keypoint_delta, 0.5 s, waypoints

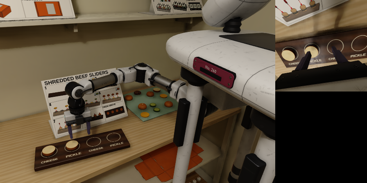R -260 598 774, -1 100 -1, 90 1 43, 69. Base. Camera 673, 1 43 90, 100 -2 0

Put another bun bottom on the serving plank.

R641493637499500504503500496
